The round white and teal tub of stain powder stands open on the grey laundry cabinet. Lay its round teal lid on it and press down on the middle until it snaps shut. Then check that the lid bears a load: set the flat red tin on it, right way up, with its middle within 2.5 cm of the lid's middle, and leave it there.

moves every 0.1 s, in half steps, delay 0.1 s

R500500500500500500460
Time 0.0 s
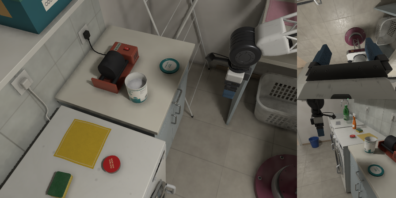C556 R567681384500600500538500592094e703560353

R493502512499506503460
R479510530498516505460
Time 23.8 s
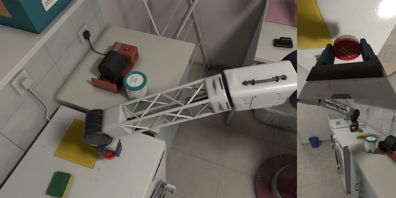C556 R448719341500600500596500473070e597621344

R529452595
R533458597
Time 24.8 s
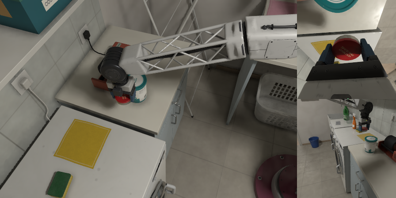C556 R463700393500600500596500473070e612607367

R529504604
R527506591
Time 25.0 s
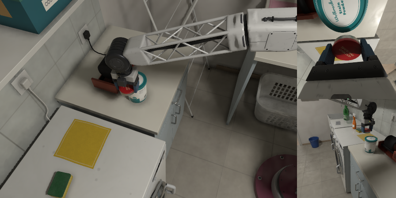C556 R466700404500600500596500473070e613606372

R522518565
R513526538
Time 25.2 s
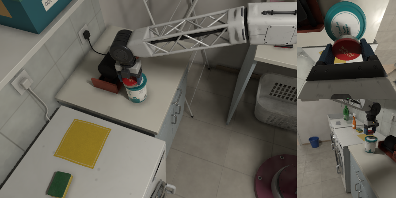C556 R469700415500600500596500473070e615606377

R505530515
R500526504
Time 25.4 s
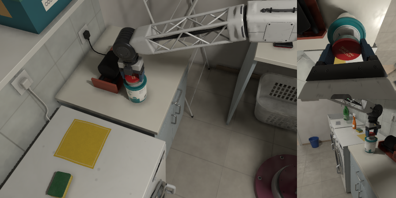C556 R471703419500600500596500472070e615607379

R498516501
hold
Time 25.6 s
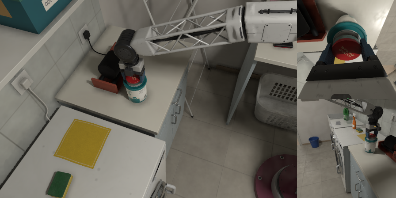C556 R471706420500600500596500472070e614608379

hold
hold
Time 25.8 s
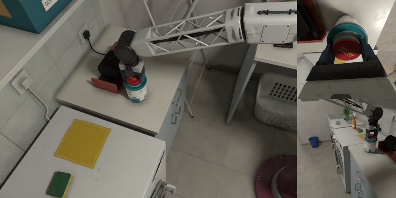C556 R471707420500600500596500473070e614608379

hold
R499500498500500500522
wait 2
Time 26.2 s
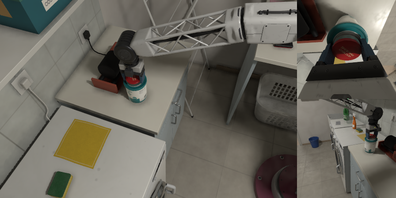C556 R470707420500600500596500473070e614608379

hold
hold
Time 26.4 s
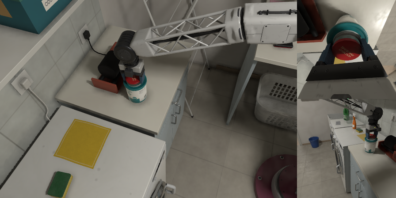C556 R470707420500600500596500473070e614608379

hold
hold
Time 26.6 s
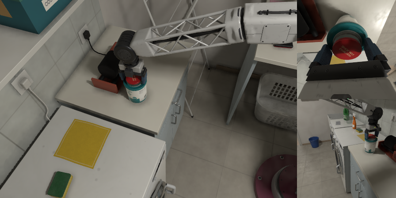C556 R470707420500600500596500473092e614608379

hold
R503484501
R504456500
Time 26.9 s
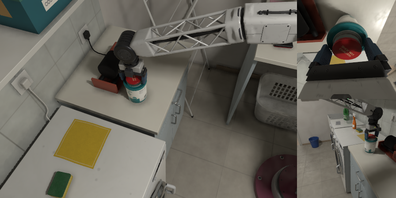C556 R470707420500600500596500473092e614608379

R518432496
R541426488
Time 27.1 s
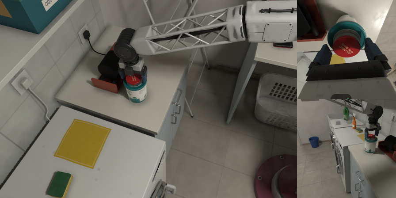C556 R471703420500600500596500473092e615606379

R561428480
R577438475
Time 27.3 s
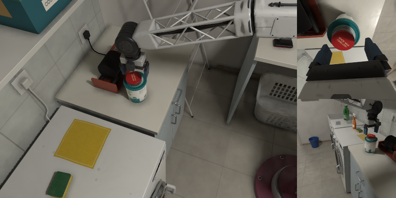C556 R475694418500600501596500473092e620601378

R578450477
R566464485
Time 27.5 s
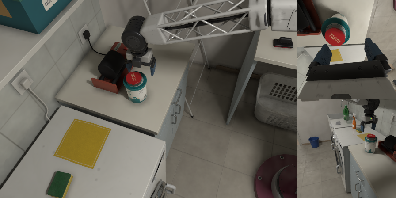C556 R483688416500600501596500473092e628594375

R542480491
R518492496
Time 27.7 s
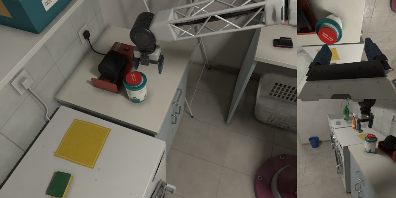C556 R490683414500600501596500473092e635589373

hold
hold
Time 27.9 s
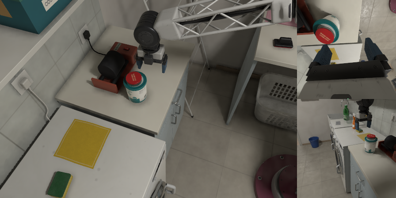C556 R493682414500600501596500473092e637587373

R500500500
hold
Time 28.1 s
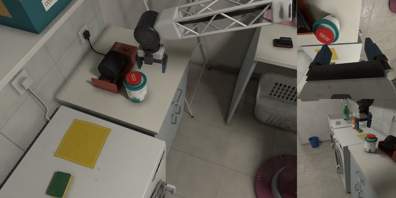C556 R493682414500600500596500473092e637587373

hold
hold
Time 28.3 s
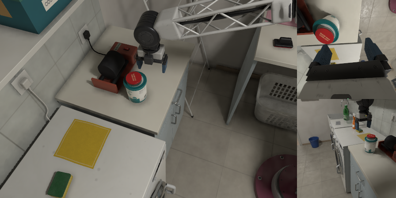C556 R493682414500600500596500473092e637587373

hold
hold
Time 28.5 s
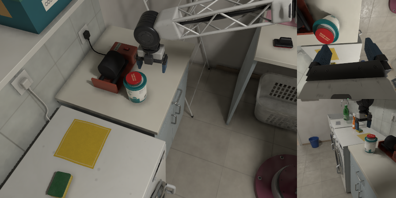C556 R493682414500600500596500473092e637587373

hold
hold
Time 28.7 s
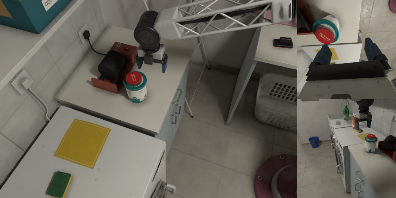C556 R493682414500600500596500473092e637587373

done
